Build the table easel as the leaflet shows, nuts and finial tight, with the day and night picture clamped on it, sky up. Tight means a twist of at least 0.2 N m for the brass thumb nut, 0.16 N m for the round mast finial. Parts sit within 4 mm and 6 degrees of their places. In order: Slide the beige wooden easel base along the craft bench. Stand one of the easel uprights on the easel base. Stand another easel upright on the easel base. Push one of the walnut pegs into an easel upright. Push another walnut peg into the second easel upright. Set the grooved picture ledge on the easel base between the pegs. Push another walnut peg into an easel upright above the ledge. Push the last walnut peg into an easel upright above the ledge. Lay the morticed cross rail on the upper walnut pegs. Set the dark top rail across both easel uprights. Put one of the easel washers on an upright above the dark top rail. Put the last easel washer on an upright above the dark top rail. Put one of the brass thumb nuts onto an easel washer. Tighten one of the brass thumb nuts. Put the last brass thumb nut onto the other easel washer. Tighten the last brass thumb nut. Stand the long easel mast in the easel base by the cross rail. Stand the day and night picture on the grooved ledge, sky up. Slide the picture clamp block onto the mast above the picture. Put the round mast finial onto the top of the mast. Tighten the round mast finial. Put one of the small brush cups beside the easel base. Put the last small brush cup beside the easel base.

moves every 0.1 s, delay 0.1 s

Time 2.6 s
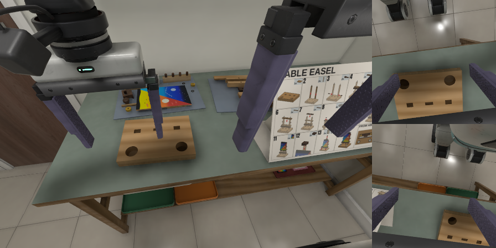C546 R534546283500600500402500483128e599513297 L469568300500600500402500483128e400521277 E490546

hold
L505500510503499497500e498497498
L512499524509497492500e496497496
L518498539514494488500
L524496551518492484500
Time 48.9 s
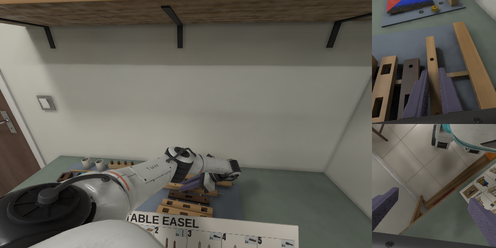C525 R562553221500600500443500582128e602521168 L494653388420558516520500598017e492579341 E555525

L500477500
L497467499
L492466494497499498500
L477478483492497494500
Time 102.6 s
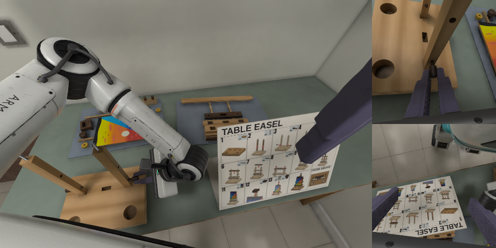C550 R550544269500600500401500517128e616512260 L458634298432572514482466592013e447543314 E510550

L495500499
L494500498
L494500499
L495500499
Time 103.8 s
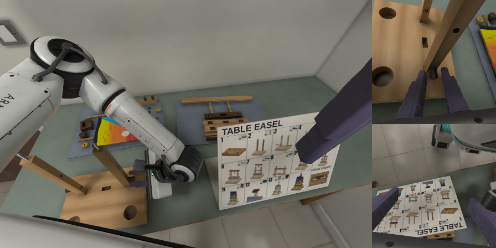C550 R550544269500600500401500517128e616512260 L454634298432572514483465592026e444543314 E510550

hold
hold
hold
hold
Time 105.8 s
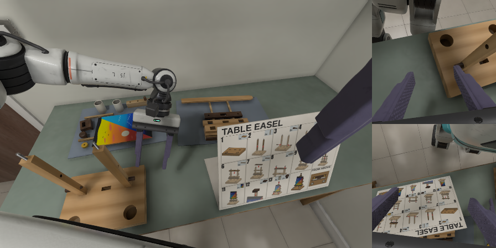C550 R550544269500600500401500517128e616512260 L472621304486582444403478492072e419539311 E510550

L520499512487460508500
L522498512485460510500
L523497513484461513500e508512502
L525497514482463515500e512511502
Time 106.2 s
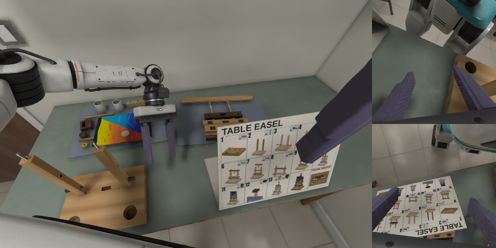C550 R550544269500600500401500517128e616512260 L481620309515568428429457445072e419546311 E510550

L526497515481464516500
L527497515480465517500
L528497515479466518500
L528498516478468518500
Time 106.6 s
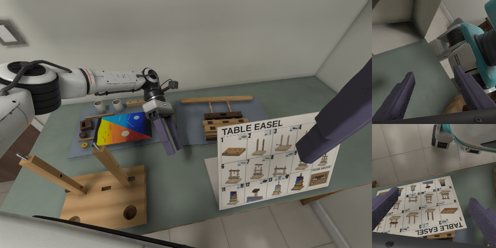C550 R550544269500600500401500517128e616512260 L493619316541552425478426436072e424552312 E510550

L528499517477468519500
L528499518476468519500
L527499518476469520500
L526500519475470520500e502499500
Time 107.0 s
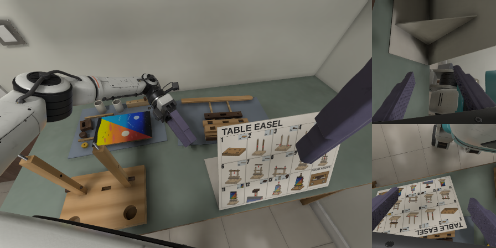C550 R550544269500600500401500517128e616512260 L505618323562541433527409469072e428557311 E510550

L526501519475470519500
L524503520475469519500
L521504521474469518500
L520505521474469517500
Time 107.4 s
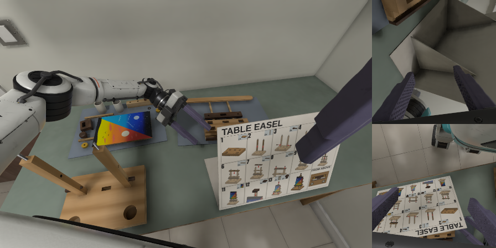C550 R550544269500600500401500517128e616512260 L516619332577539450555420523072e428557311 E510550

L518507521474468517500
L515509521474467516500
L512512522474467514500e494486500
L509515522475466513500
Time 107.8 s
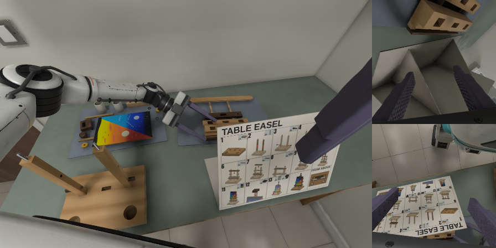C550 R550544269500600500401500517128e616512260 L524623341586544474546454576072e424553311 E510550

L507517521476466512500
L509521520477467511500
L512524518480470509500
L516521512488481506500
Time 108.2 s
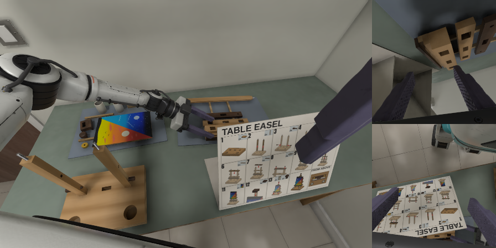C550 R550544269500600500401500517128e616512260 L528631350584554500505492600072e425549312 E510550

L518517506495492503500
L512509502
hold
L500500500
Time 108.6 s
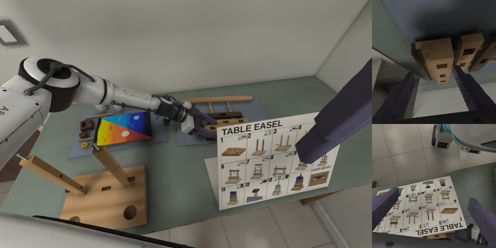C550 R550544269500600500401500517128e615512260 L534637353582557506493500600072e432551313 E510550

hold
L501501500
L507505501
L514510502500499500500
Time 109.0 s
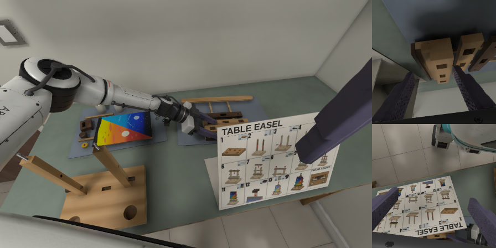C550 R550544269500600500401500517128e616512260 L534638353582557506493500600072e433551313 E510550

L517512503
L517512502
L515510501
L512508501
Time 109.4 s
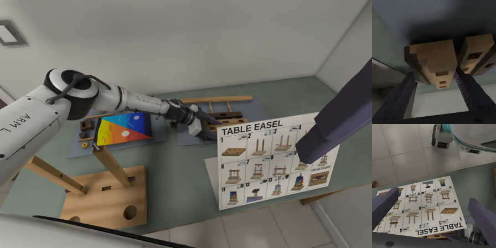C550 R550544269500600500401500517128e616512260 L541643354582557506493500600072e440556312 E510550

L507504501
hold
hold
L500500500501500500460
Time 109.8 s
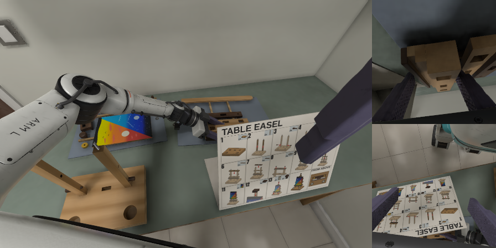C550 R550544269500600500401500517128e616512260 L544644354582557506492500600072e444559312 E510550

L500500500500500500460
L500500500500500500460
hold
hold
hold
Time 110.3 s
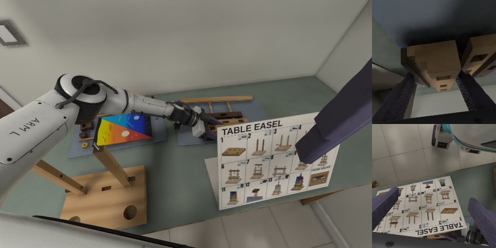C550 R550544269500600500401500517128e616512260 L544644354582557507492500600072e444559312 E510550

hold
hold
L500500500500500500460
L500500500500500500490
L500500500500500500490
L500500500500500500490
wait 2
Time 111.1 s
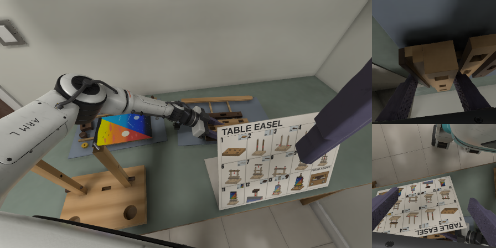C550 R550544269500600500401500517128e616512260 L544644354582557507492499600062e444559312 E510550

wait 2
L500489499
L500478499
L500468501
L497464501
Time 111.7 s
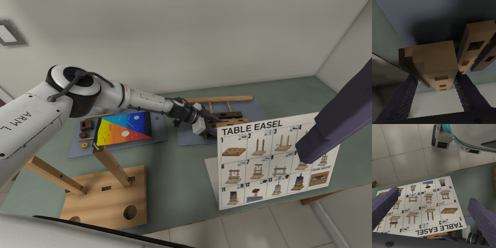C550 R550544269500600500401500517128e616512260 L544638354582558507492499600062e442555313 E510550

L487460502499499498500
L475457503499498497500
L463458504499497495500
L454460504499497494500
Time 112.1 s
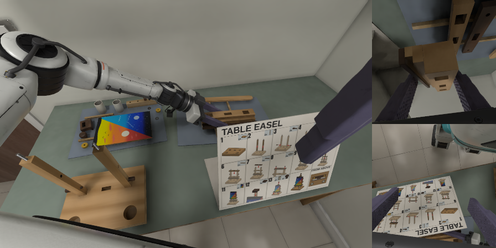C550 R550544269500600500401500517128e616512260 L536620355583555509489500599062e433541314 E510550

L451461502500497493500
L451460499501498494500
L451461494502499494500
L451461490502500495500
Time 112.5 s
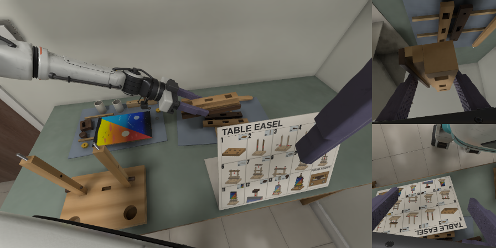C550 R550544269500600500401500517128e616512259 L515603355587548513485501599062e409532307 E510550

L451462487502500495500e451490466
L452463484503501496500e450499460
L452465481504502497500e451507455
L451465478503502497500e455512451
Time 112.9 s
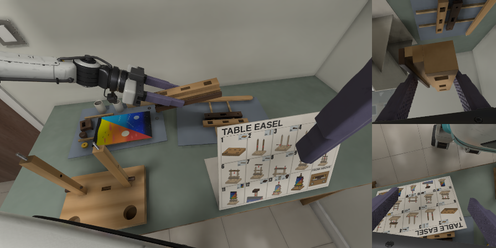C550 R550544269500600500401500517128e616512260 L493587349589542515485497599062e387527292 E510550

L451468474503502498500e459519447
L452471471503502499500e465524445
L452474469502502500500e472524445
L452477466502502501500
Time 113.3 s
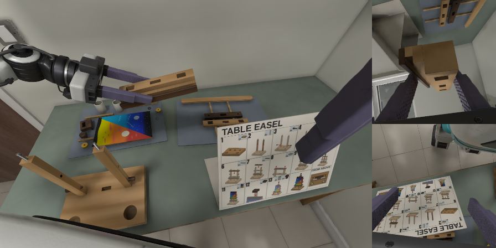C550 R550544269500600500401500517128e616512260 L472573337591540515487493599062e370534269 E510550

L453480462501502502500
L454483459500501503500
L455487457499500504500
L456490455498500504500
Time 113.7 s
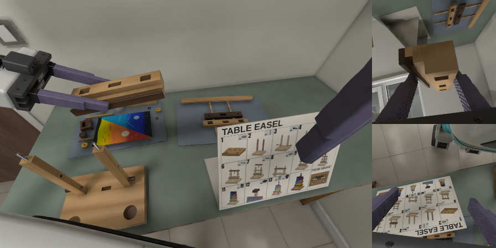C550 R550544269500600500401500517128e616512260 L452564320589543515488491599062e363546245 E510550

L458495453496499505500e506527455
L459500452494497506500e510527456
L462506453494496507500e512521458
L467513457493496507500e513515461
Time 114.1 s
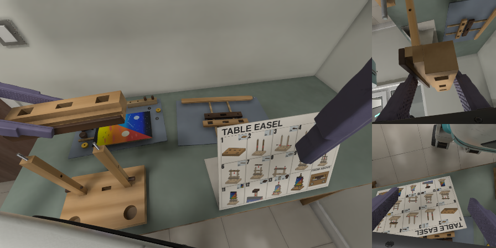C550 R550544269500600500401500517128e616512260 L434563299584551516484495599062e365559224 E510550

L479519471495498505500e511510472
L490522487497499502500e508506483
L496515496
hold
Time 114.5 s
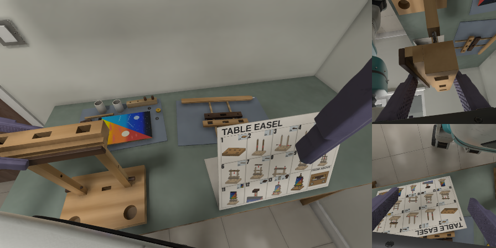C550 R550544269500600500401500517128e616512260 L426571289581557516481500598062e370564211 E510550

hold
L500500500
hold
L500501499501501500500
L500502499
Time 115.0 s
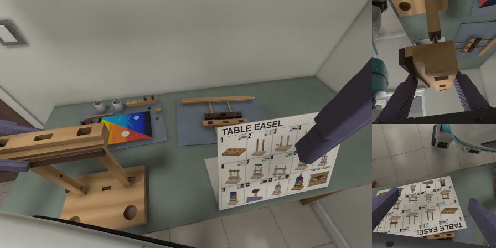C550 R550544269500600500401500517128e616512260 L426572289581557515481500598062e370564210 E510550

L500504499
L500505499
L500505500
L500505500
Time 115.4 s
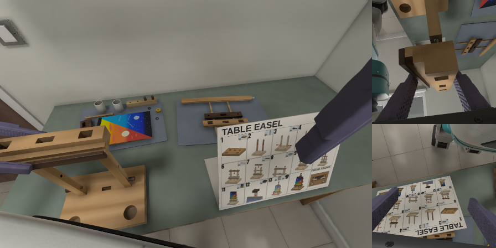C550 R550544269500600500401500517128e616512260 L426574288581557515482499598062e371565209 E510550

L500505500
L500505500
L500505500
L500505500
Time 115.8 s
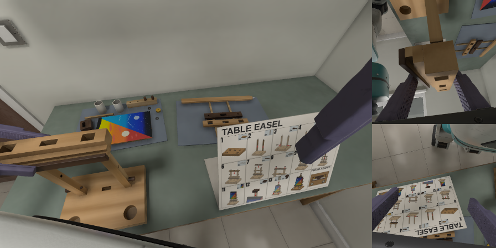C550 R550544269500600500401500517128e616512260 L426576288581557515482499598062e371565208 E510550

L500505500
L500505500
L500505500
L500504500e502505499
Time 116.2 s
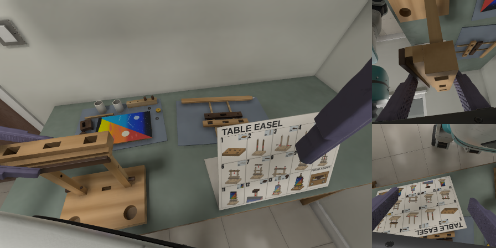C550 R550544269500600500401500517128e616512260 L426579289581557515482499598062e372565207 E510550

L500504500
L500505500
L500506500
L499505500
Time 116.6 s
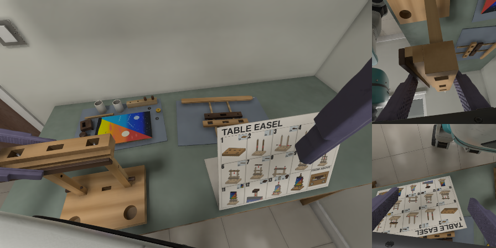C550 R550544269500600500401500517128e616512260 L426581289581557515482499598062e372566207 E510550

hold
L500500500
hold
hold
L500511500
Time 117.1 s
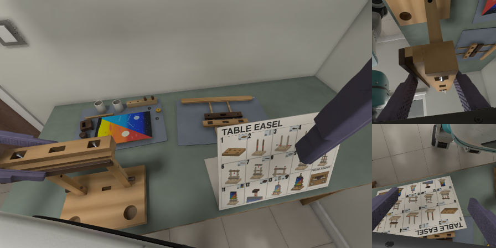C550 R550544269500600500401500517128e616512260 L426582289581557515482499598062e372566206 E510550

L500523500e504505494
L500529500e505507494
L500529500e505506494
L500529500e504504495
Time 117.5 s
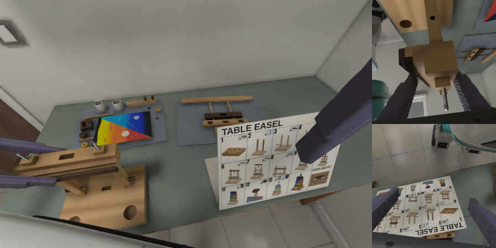C550 R550544269500600500401500517128e616512260 L427592289581557515482499598062e374567205 E510550

L499529499
L499529499e499494497
L500528500e497490498
L500529500e494486501
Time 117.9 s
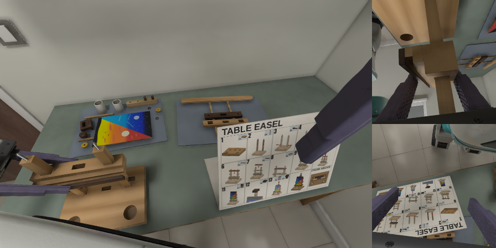C550 R550544269500600500401500517128e616512260 L426606288581557515482499598062e375567203 E510550

L499529500e495490503
L499529500e498500504
L500528500
L500526499
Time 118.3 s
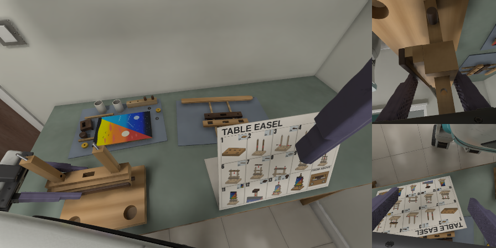C550 R550544269500600500401500517128e616512260 L426619289581557515482499598062e373564205 E510550

L499522500
L500513500
hold
hold
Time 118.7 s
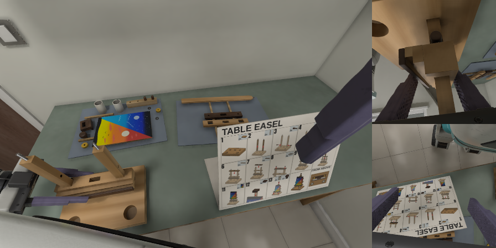C550 R550544269500600500401500517128e616512260 L426627288581557515482499598062e372566206 E510550

hold
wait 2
L500501500
L500504500e502505500
L499505500
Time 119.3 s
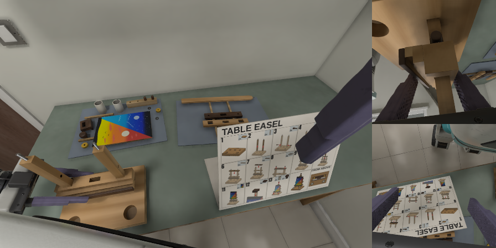C550 R550544269500600500401500517128e616512260 L426627288581557515482499598062e372566206 E510550

L499504500
L500504500
L500500500500500500500
hold
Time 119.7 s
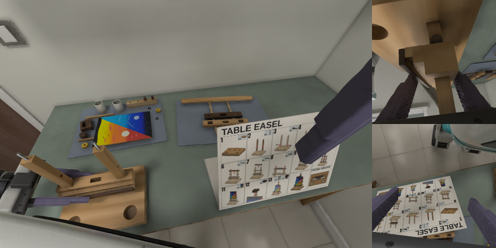C550 R550544269500600500401500517128e615512260 L426628289581557516482499598062e373567207 E510550

hold
hold
hold
hold
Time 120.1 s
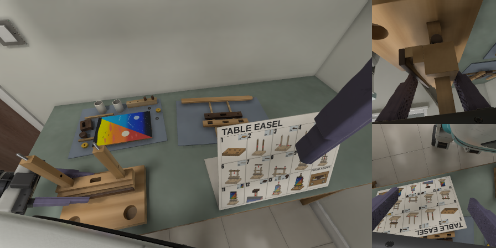C550 R550544269500600500401500517128e616512260 L426628289581557515482499598062e373567207 E510550

L500500500500500501514
L500500500500500501510
hold
hold
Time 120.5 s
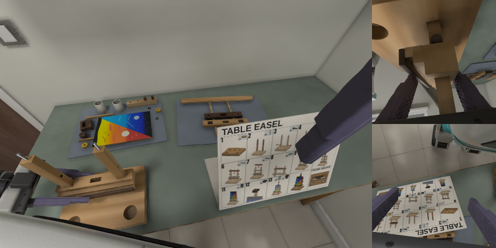C550 R550544269500600500401500517128e616512260 L426628289581557516482499598062e373567206 E510550

hold
hold
hold
hold
L490493498
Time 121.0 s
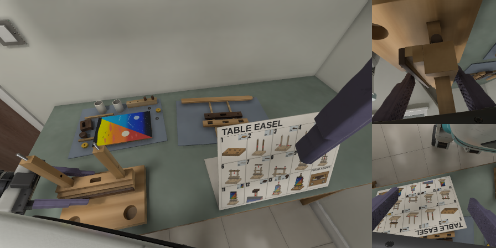C550 R550544269500600500401500517128e616512260 L426628289580557515482499598072e373567206 E510550

L480486496
L476483495
L474482496500501500460e500496498
L469482502504508505460e494495510
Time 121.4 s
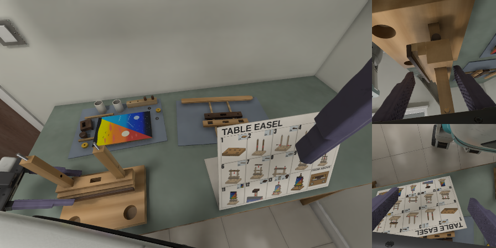C550 R550544269500600500401500517128e616512260 L418622287580558516482499598072e373564205 E510550

L465483510508516511460e486489525
L466488519511525516464e481486541
L468493526514531519500e481483551
L469496531515534519500e485482553
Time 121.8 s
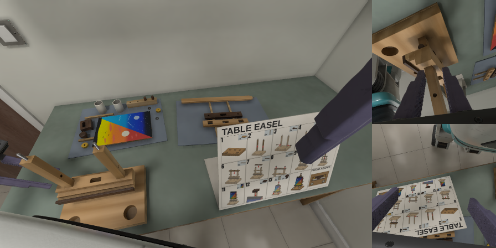C550 R550544269500600500401500517128e616512260 L403615292571570502512484598032e368560214 E510550

L471497532515535517500
L473498533515536515500
L475498535514537514500
L479498537513538513500
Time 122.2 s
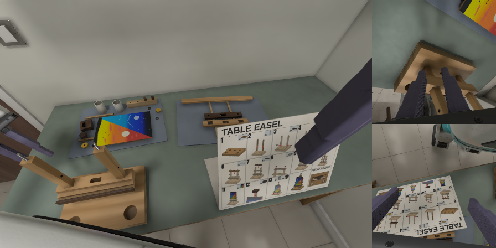C550 R550545269500600500401500517128e616512260 L390614307549586488565474571028e363551238 E510550

L483498538513538512500
L487499539513538511500
L490498540512539511500
L494498541512540512500
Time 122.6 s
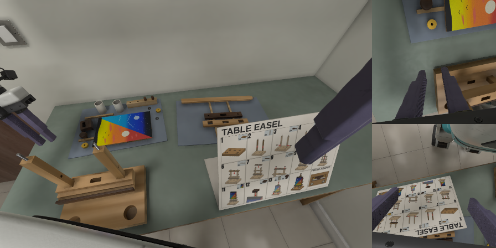C550 R550545269500600500401500517128e616512260 L383613323524596483596479518028e365540258 E510550

L498499542511539512500
L502499541510539511500
L506499541509540511500
L511500541508539513500
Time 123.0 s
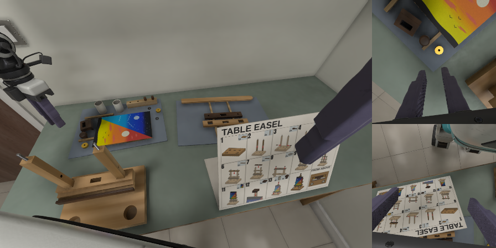C550 R550545269500600500401500517128e616512260 L383613342499600492590498457028e371534273 E510550

L515500540508539513500
L519501539507539513500e515493519
L523502537507539514500e516492519
L527503536506538514500
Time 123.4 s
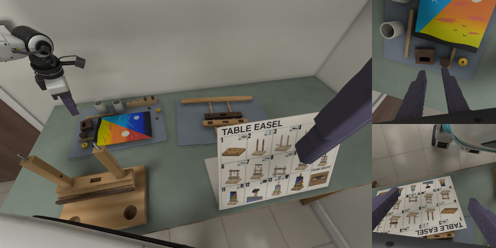C550 R550544269500600500401500517128e616512260 L390613359478597510548519414028e378531283 E510550

L530504534506537515500
L533505532505537516500e515506517
L536506530505536516500e515507516
L538508528505535516500e518504517
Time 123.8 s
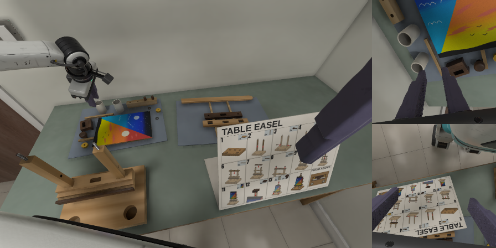C550 R550544269500600500401500517128e616512260 L404615374468589533488530405028e386531291 E510550

L541509526505535517500
L544510523504535518500e518510515
L546512520504534518500
L547513518505532518500
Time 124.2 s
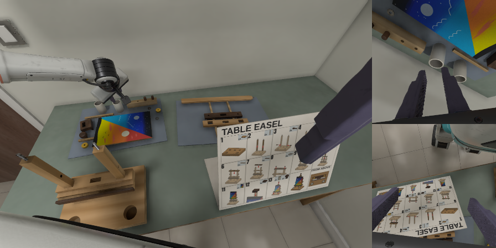C550 R550544269500600500401500517128e616512260 L423619385469578555434525429028e394534299 E510550

L548514516505531518500
L544518518504529517500
L537520522503526515500
L521519522502516509500
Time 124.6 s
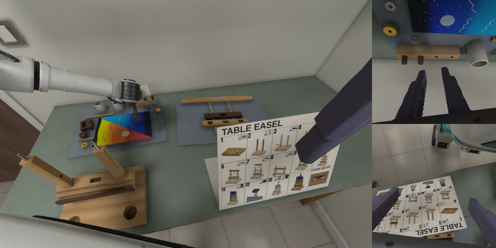C550 R550544269500600500401500517128e615512260 L443626393479567572406506467028e406538306 E510550

L506516518501507504500
L499509511
hold
hold
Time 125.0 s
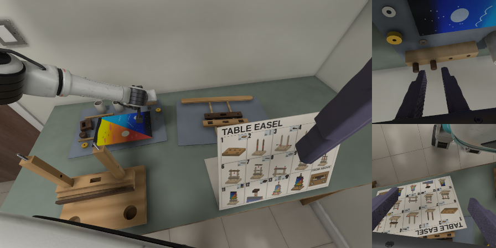C550 R550544269500600500401500517128e616512260 L446632400483564575402500478028e413543309 E510550

L500500500
L500501502
L499506507
L497510513
L496512516
